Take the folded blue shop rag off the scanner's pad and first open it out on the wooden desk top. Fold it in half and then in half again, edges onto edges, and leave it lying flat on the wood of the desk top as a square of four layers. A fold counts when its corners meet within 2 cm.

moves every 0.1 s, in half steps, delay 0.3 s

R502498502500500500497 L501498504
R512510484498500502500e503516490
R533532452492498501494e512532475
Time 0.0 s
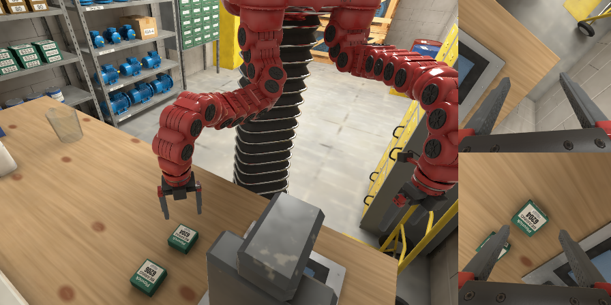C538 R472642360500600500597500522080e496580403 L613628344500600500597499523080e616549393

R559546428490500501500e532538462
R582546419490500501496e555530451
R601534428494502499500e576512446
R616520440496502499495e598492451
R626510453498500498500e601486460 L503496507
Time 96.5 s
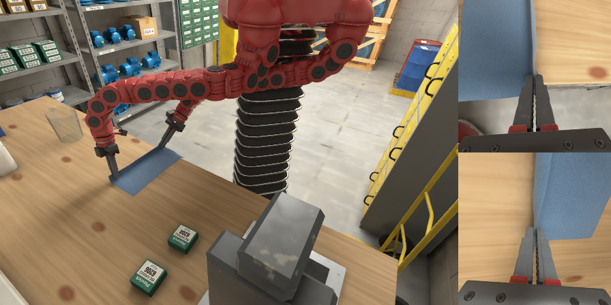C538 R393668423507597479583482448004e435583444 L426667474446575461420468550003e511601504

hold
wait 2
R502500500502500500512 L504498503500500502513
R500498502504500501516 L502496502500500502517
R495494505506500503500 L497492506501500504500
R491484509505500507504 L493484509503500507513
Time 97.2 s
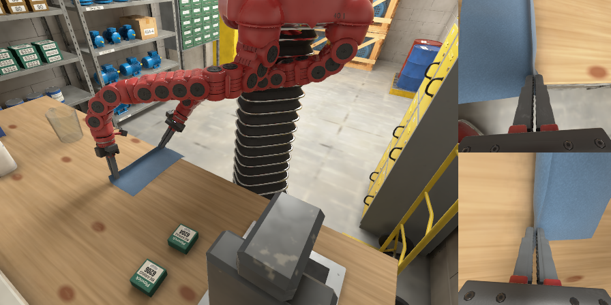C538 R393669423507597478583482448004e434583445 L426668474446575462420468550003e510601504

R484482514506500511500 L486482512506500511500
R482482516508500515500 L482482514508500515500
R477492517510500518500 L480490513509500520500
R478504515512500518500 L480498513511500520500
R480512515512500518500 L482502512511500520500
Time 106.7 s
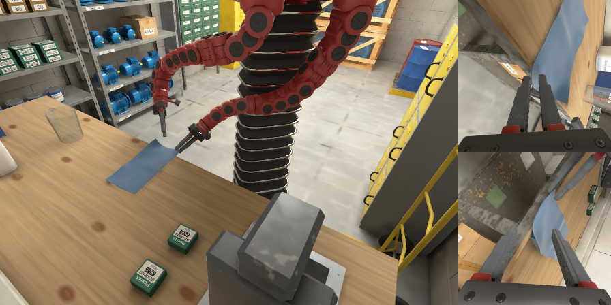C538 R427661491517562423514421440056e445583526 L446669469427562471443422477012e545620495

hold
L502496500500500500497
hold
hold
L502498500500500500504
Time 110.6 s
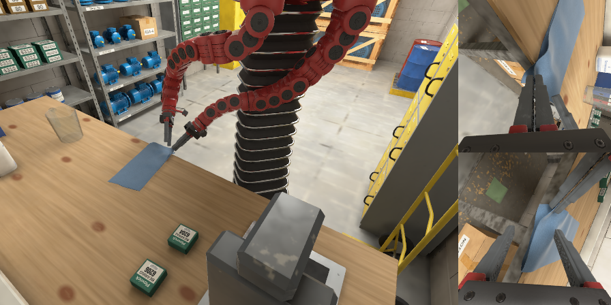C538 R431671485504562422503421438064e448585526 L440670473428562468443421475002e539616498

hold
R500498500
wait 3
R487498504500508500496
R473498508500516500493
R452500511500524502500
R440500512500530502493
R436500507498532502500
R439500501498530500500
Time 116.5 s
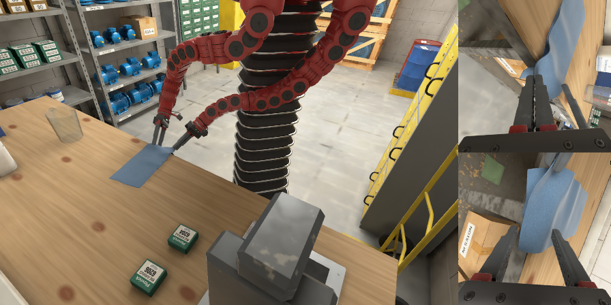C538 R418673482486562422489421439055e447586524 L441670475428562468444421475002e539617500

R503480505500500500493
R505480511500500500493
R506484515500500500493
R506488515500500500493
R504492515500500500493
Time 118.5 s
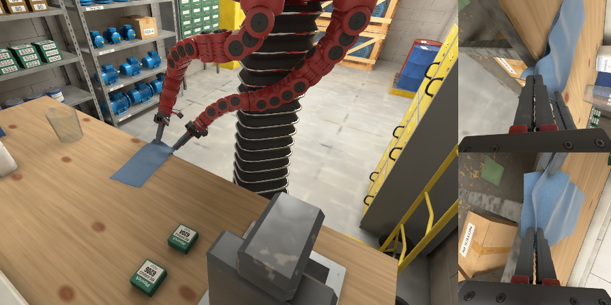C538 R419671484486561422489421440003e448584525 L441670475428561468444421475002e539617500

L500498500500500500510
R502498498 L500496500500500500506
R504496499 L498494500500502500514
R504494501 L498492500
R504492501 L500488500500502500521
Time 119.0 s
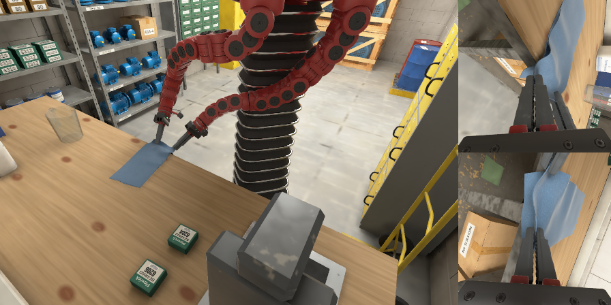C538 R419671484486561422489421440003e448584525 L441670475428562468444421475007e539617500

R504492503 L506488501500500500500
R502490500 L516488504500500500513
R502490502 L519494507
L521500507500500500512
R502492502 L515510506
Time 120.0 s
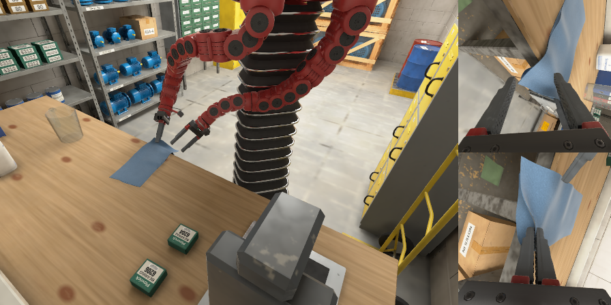C538 R419669484486561422489421440002e448582526 L444670477428562468444421475062e542619500

hold
hold
hold
hold
hold
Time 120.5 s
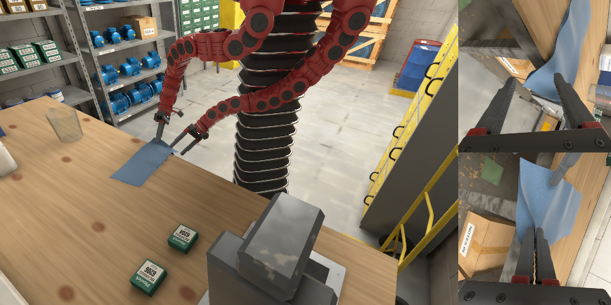C538 R419669484486561422489421440002e448582526 L442674476428562468444421475062e540618500

R502496500e498498498 L502496500e498504500
hold
Re495496505 Le504526499
Re497496506 L500494498e503520496
R502498500e496496514 Le505542495
Re496498514 Le507552497
R502498498500498500500e497500510 L498494502e503538496
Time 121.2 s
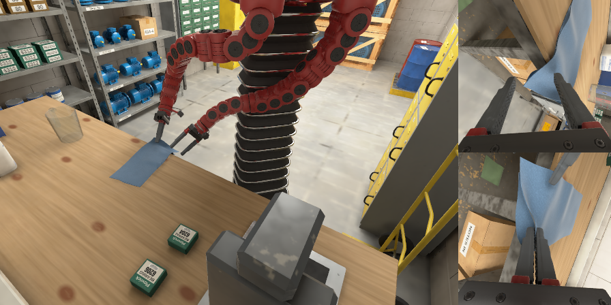C538 R419669484486562422489421439002e447581526 L442674476428562468443421475062e540619500

Re499500510 Le500534502
Re499504506 Le499528506
Re499502504 Le498520512
Le498518514
Le500518514
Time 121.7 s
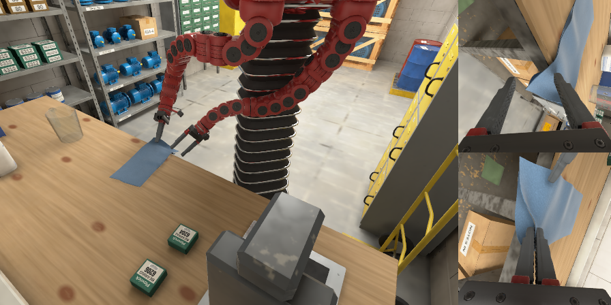C538 R419669484486562423489421439002e447581528 L443675476428562468443422475062e542625498

Re502504500 Le500520512
hold
hold
R502496498
hold
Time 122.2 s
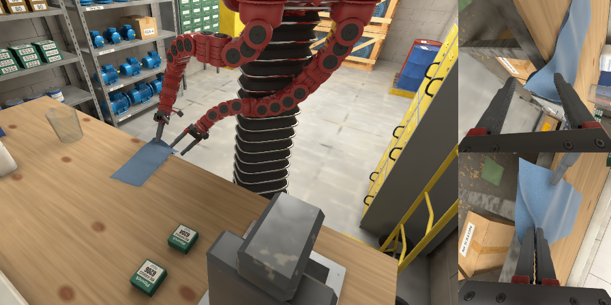C538 R419669484487562422489421439002e447580529 L442675476428562468443421475062e541626498

hold
hold
hold
hold
L504504503496508512506
L505508507493516523514
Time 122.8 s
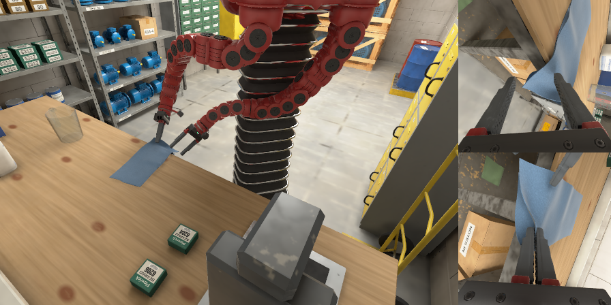C538 R419669484487562422489421439002e447581529 L442674476428562468443421475062e542628500

L503510507491524533500
L497508508491528535500
L495502505492522527500
L497502504e514516498
Le505504511
hold
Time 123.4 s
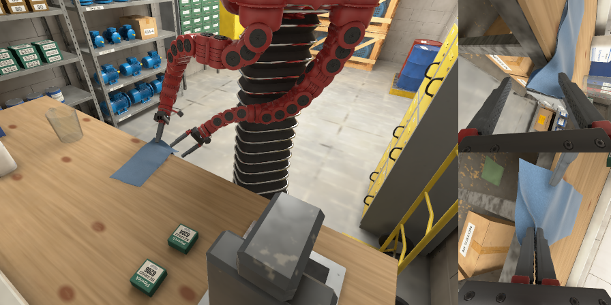C538 R419669484487562422489421439002e447581529 L442676477418551473452414483076e548634497

Le494488513
hold
Le493482509
hold
L500496500e492478503
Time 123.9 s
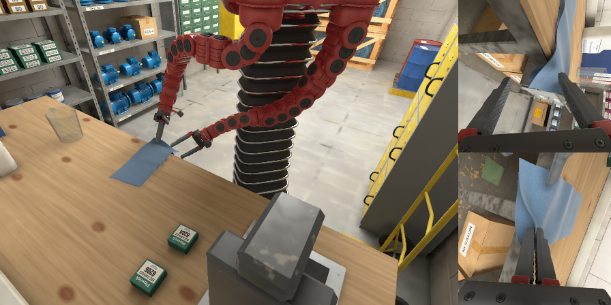C538 R419669484487562422489421439002e447581529 L442677477414545477457411488076e550635498

Le490480499
hold
Le491482493
hold
hold
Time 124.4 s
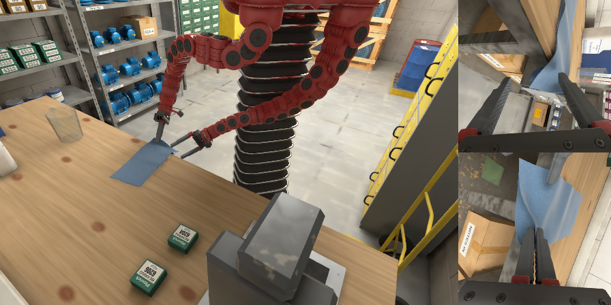C538 R419669484487562423489421439002e447581529 L442677477414545477457411488076e549633500

Le495486489
hold
Le496484487
hold
Le492486485
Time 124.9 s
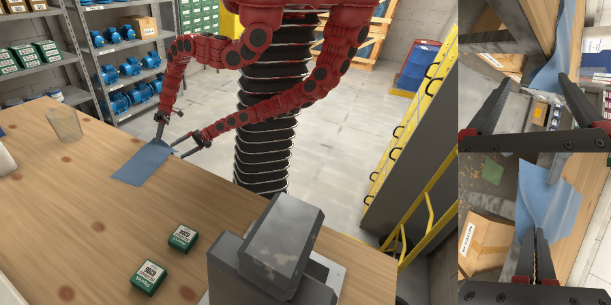C538 R419669484487562423489421439002e447581529 L442677477414545477457411488076e548630499

hold
hold
Le494488483
L500500502500502502504
L492502501499506506500
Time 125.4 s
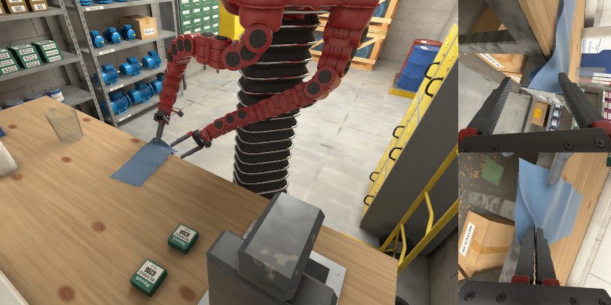C538 R419669484486562422489421439002e447581529 L442676477414545477457411488076e548628498

L484506500497510510500
L476508499496512512500
L468498497496514514500
L462488499496510512500
L456480498497508510500
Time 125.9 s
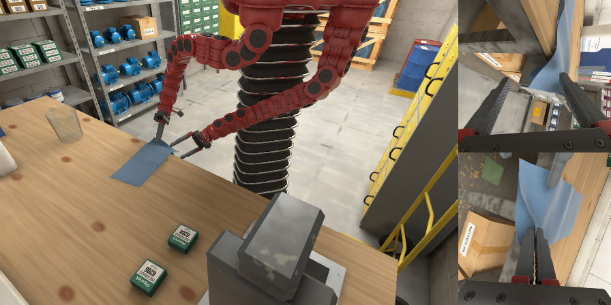C538 R419669484486562423489421439002e447581529 L441677478412543479458410489080e547629496

L456476498499504508500
L464476497e461480492
L476478497
hold
L502500500500500500493
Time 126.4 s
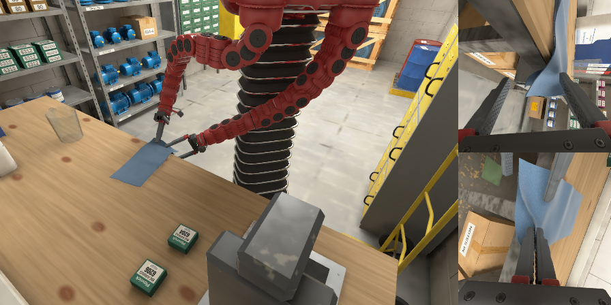C538 R419669484486562423489421439002e447581529 L434678477409537484463407494080e543633492

L509496505
L515482506500500500493
L523470509500500500493
L527460512
L526450514502500502493
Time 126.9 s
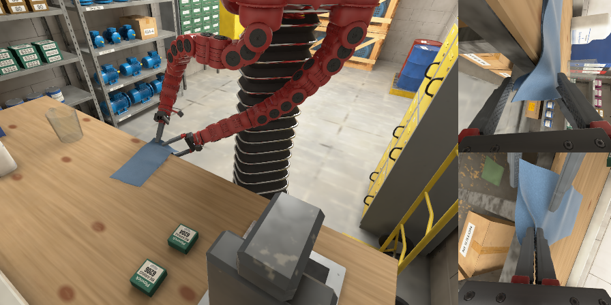C538 R419669484487562422489421439002e447581529 L431676477408536484465407494073e540631492

L521444511
L519456509500500502493
L511462506499500504500
L508474503500500502493
hold
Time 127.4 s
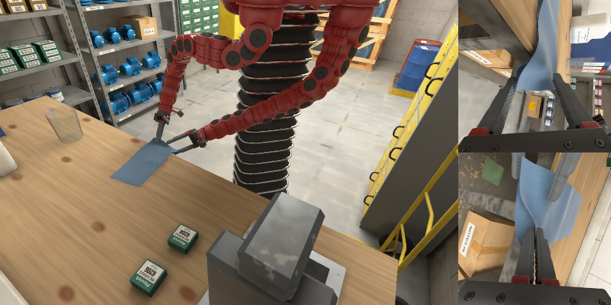C538 R419669484487562422489421439002e447581529 L436672479408537484464407493059e545628494

L502490498500500502493
hold
L502496500500500500493
L502498500500500500500
L504498499500500500495
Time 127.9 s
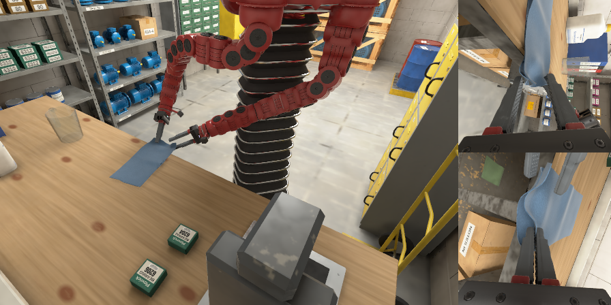C538 R419669484487562422489421439002e447581529 L437667480408536484465407493038e547626496

hold
hold
L504498501500500500510
R500494500 L508500501
R498490500 L516506502500500498515
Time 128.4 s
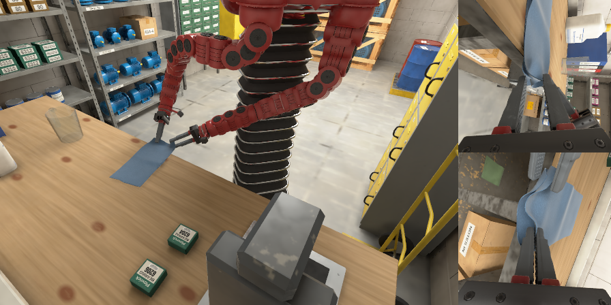C538 R419669484487562423489421439002e447581529 L437667480408535484465406494026e547626496

R496482499e499490492 L529516506501498492500
R494476499e499486490 L533510507501496490506
R492472499e500484486 L534504505504492486500
R492470497e501484490 L527496506504490484500
R492470499e499482490 L518492503505488480500
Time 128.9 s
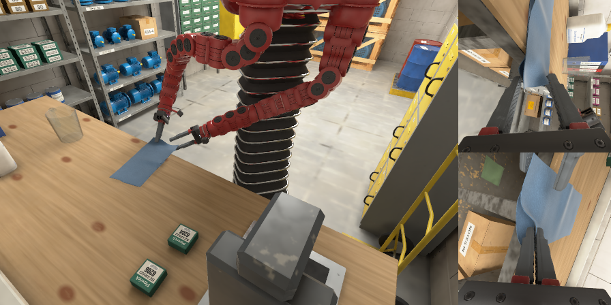C538 R419668484486562423489421439002e447579529 L440669480409537483463407493050e549625497

R492470499e499480492 L512494502507486479500
R492474499e501486490 L508504503507486477500e480470473
R495478495e502490488 L510514501507486477500e475474504
R497484495e502496488 L507508497505488482500e477480507
Le483480449
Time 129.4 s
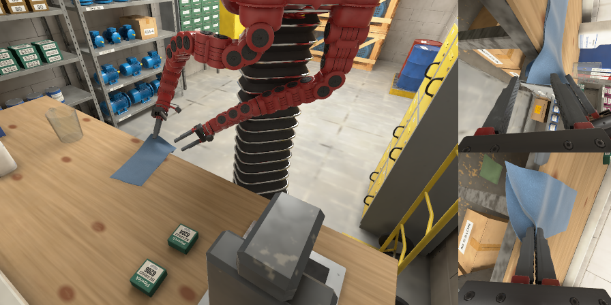C538 R417663484486562423489421439002e447576527 L444670481414546479455411489050e549620502

Le490488440
Le497494437
Le499496437
Le499496437
Le501496437
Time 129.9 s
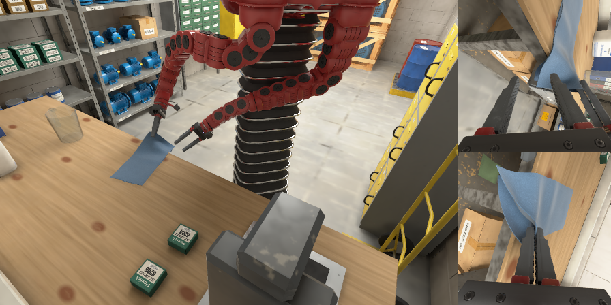C538 R416660484487562422489421439002e447574526 L445672481421556474447417483050e546617503

R502498500 Le501496439
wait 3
Le503502490
hold
Le506506475
L504498501499500504500
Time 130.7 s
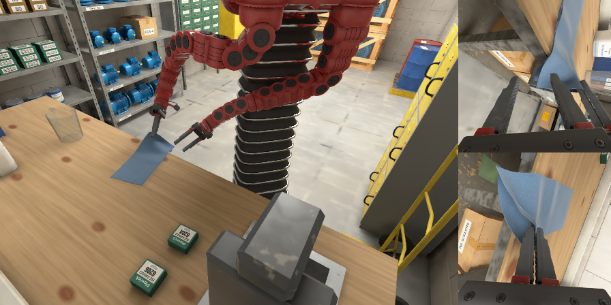C538 R416660484487562423489421439002e447574526 L445672481421556474446417483050e546617503

L504496501496500514500e512518500
L510504503493502519500e522528517
L510504501493502523500e527534510
L509504505493502523500e525538510
L504494499492500525500
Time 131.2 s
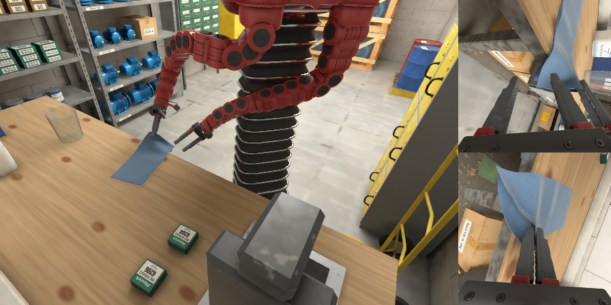C538 R416660484487562423489421439002e447574526 L445672481421555474448416483050e547618500

L500488500492498525500
L502488502492500525500
L496474499492498527500
L496474499
L494476499496498516500
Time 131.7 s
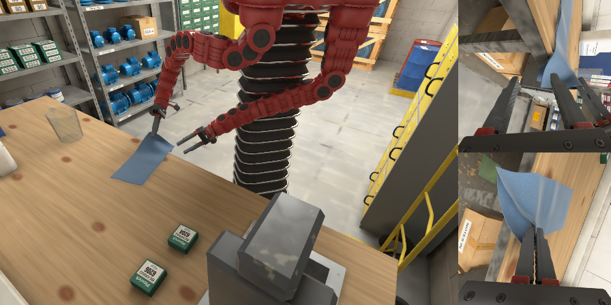C538 R416660483487562423489421439002e447574526 L447675482414543473459410487050e552625503

L498486502
hold
hold
hold
hold
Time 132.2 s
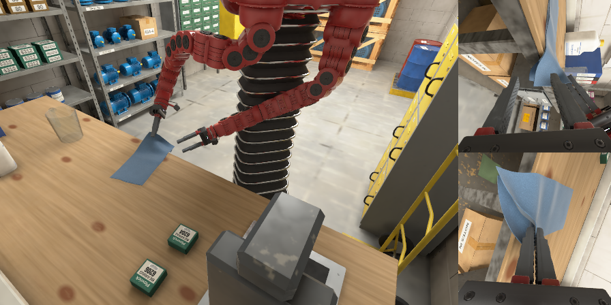C538 R416660483487562423489421439002e447574526 L446672481409531471470405490050e554632507

hold
Le500508500
Le502514500
hold
Le504518501
hold
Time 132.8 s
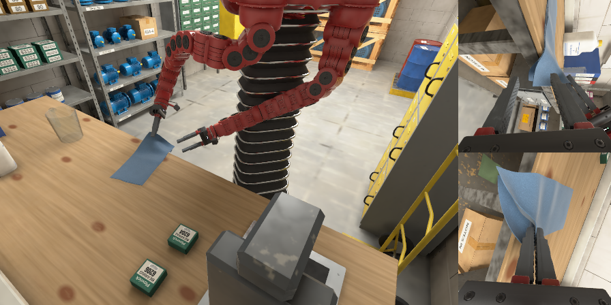C538 R416660484487562423489421439002e447575526 L446672481409531471471405490050e554632507

L502498500e505518497
Le503516496
Le505518495
hold
Le503516490
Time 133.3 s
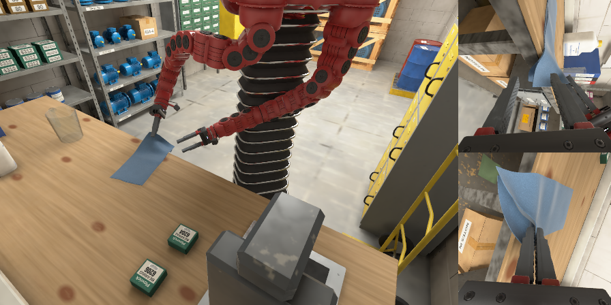C538 R416660483487562423489421439002e447574526 L446672481409530471471405490050e555635507

hold
Le504516484
hold
hold
hold
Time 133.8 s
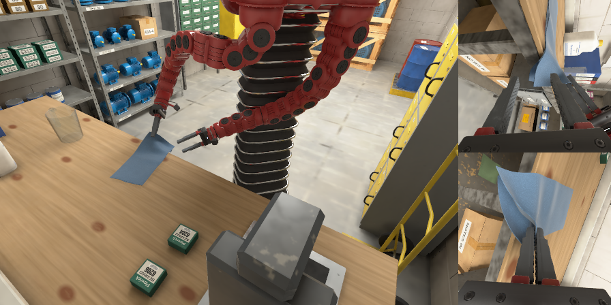C538 R416660484487562423489421439002e447575526 L446672481409531471471405491050e556638506

hold
hold
hold
hold
hold
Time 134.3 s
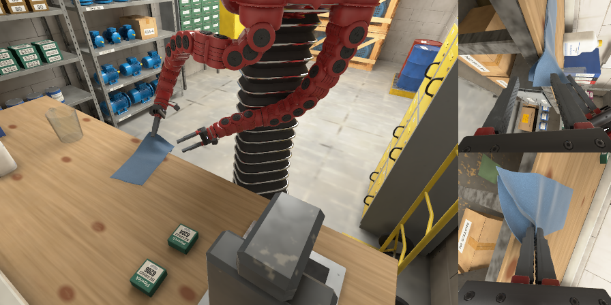C538 R416660483487562423489421439002e447575526 L446672481409530471471405491050e557639505

hold
R511498495496500501500 L512504498501500490500
R518500490492500503500e513520492 L521506493505500482500e501478520
R528500486488500502500e518528490 L526502486507500477500
R535500481485500504500e522532491 L527494480510500475500
R539502479484498502500 L529494480510500471500e491456517
R539504479483498504500 L533496482510502469500e490460511
R535502483484498502500 L528496488508502471500e490470503
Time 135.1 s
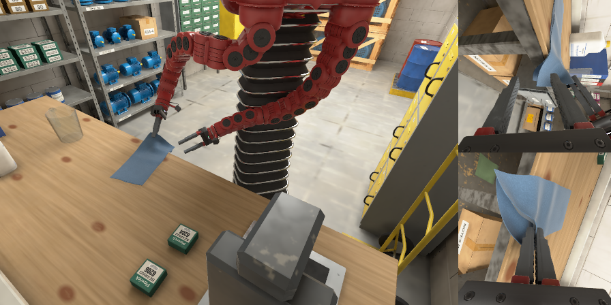C538 R417660483486559421490419442002e449576525 L449673481412537471465407489050e557637507

R524498487 L521500495e492480501
hold
R507498497 L506498499501502494500
hold
hold
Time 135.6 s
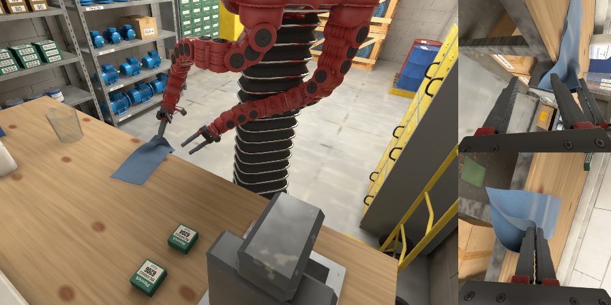C538 R424661479486551415492414450002e452582525 L454673478420554474449416483050e556630510

hold
hold
R493508509502500500500
R484518516506498501500
R475526523508498499500
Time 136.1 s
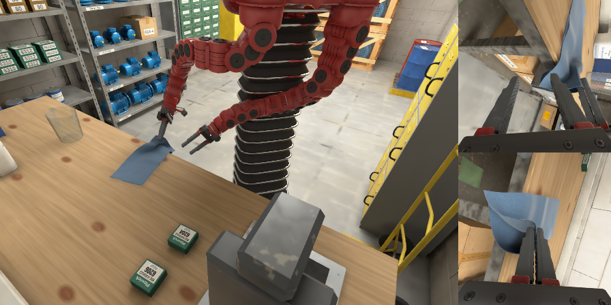C538 R424661478486550414492413451002e452582525 L454673477421556475447417483050e556629510

R470530524508496499500
R468530524510498499500
R471528522508498499510
R478518513506500501507
R485504506504500501514
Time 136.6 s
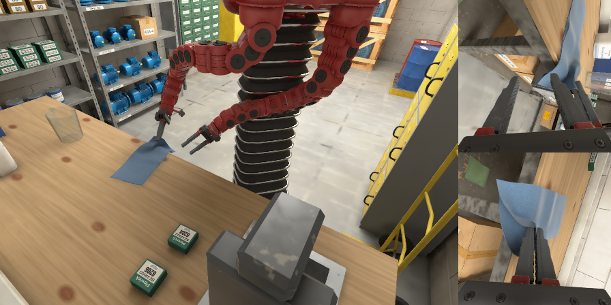C538 R420665482488553416492415448002e450585524 L454673477421556475446417483050e556629510

R496494499
R500488498
hold
hold
hold
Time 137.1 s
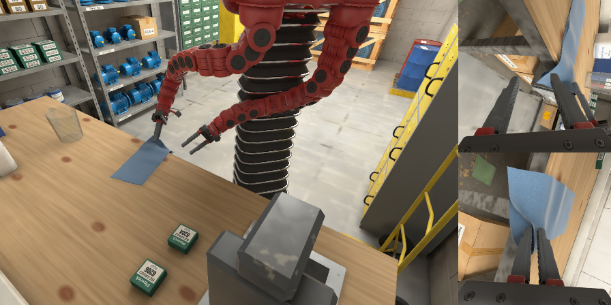C538 R417668484488556418492417445015e448589523 L454673477421556475447417483050e556629510

hold
hold
hold
hold
R505494511
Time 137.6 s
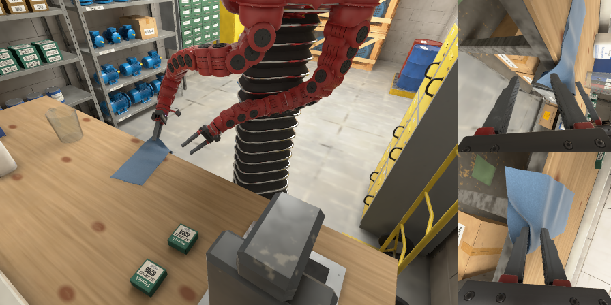C538 R417667484488556418492417445018e448588523 L454673477421556475447417483050e556629510

R505492521
R508488531502500502500
R507484533
R504466517500496502500
R497450493498490500500
R490444460502480498500e466448473
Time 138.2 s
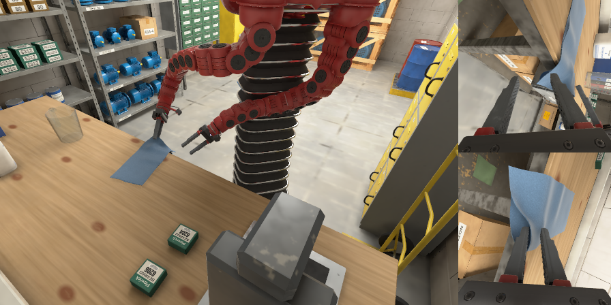C538 R417666487488556418492417444018e449588524 L454673477421556475447417483050e556629510

R483450435510472497500e449436450
R478462414519468497500
R478476398527466496500
R476484389531468494500e438434382
R474492387535472495500e447446365
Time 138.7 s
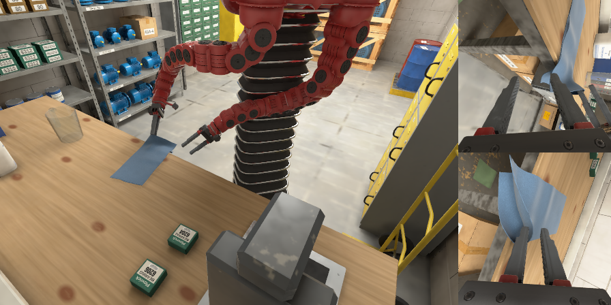C538 R416658483496558419497419442018e446581522 L454673477421556475447417483050e556629510

R474496385537478495500e463458347
R474502385539486496500e479474335
R478508384541494496500e491474335
R480512384541500498500e501484337
R482518386540506502500e510488344
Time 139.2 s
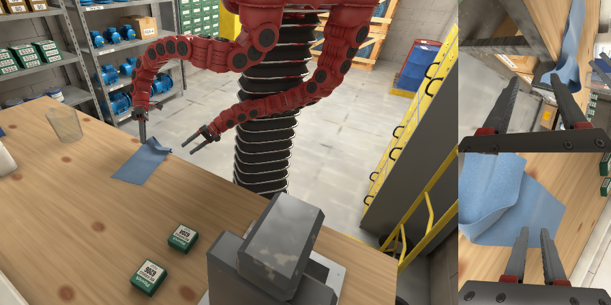C538 R410656462513573433507432427018e435570502 L454673477421556475447417483050e556629510

R481520390540510504500
R485520395537514509500
R486522403534516513500
R490524418532518517500
R495528435528520518500
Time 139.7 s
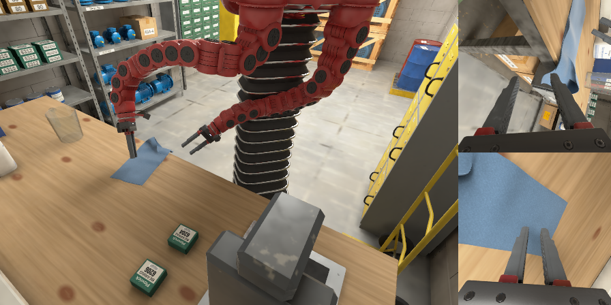C538 R406659441514588454505453412018e434566472 L454673477421556475447417483050e556629510

R497530453522516517500
R501530466516512512500
R503524480 L502498502
R501514490506504503500
hold
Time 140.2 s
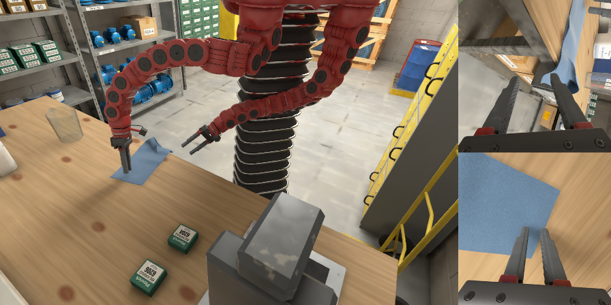C538 R404665427501596471499471404018e439564452 L454673477421556475447417483050e556629510

hold
R504498503
hold
hold
hold
R501496504
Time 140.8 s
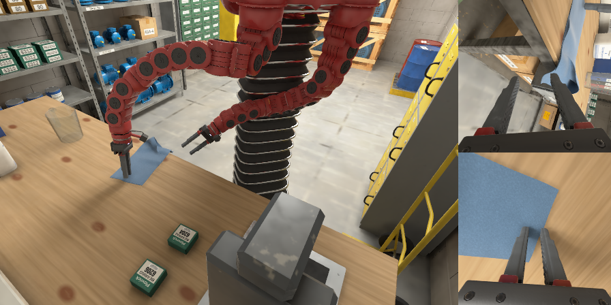C538 R404668425499597474497474403018e440566448 L454673477421556475447417483050e556629510

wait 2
R503500505
R504506503
R504508503
R502508502
hold
R502504502
R500502500
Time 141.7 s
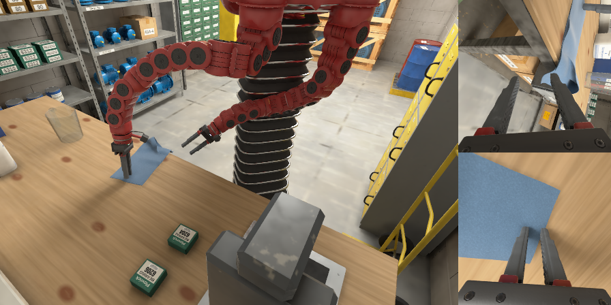C538 R404669425499597474497474403018e440567448 L454673477421556475447417483050e556629510

R501502496
R499500494
R497500490
hold
R499500494
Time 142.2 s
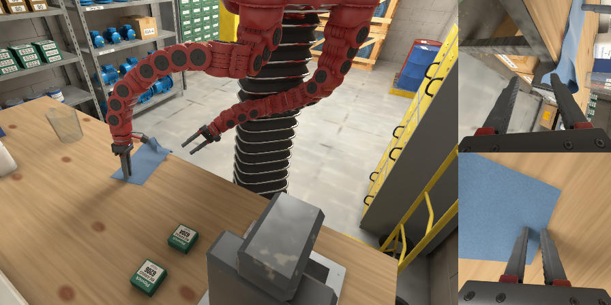C538 R404669425499597474497474403018e440567448 L454673477421556475447417483050e556629510

hold
hold
hold
hold
R500500500
R494498499500504500500
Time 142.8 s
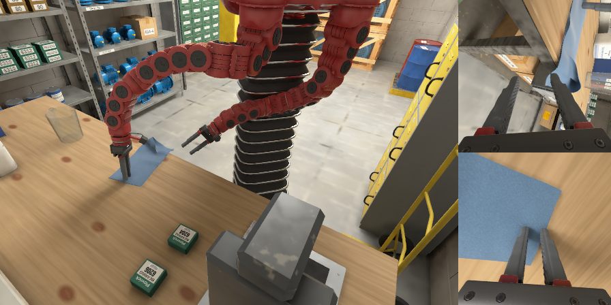C538 R404669424499597474497474403018e440568446 L454673477421556475447417483050e556629510

R484498500500508500500
R472498498500514500500
R460498498500520500500
R452498497500524502500
R450500499500526502500
R452498499498524502503
R454498495498522502500
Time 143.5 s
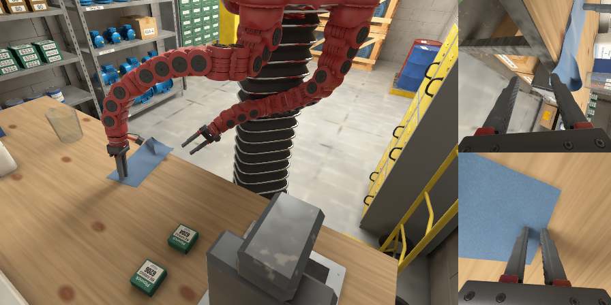C538 R400669423498597475490475404018e439569445 L454673477421556475447417483050e556629510

R464498499498518502500
R472498498500514502500
hold
hold
hold
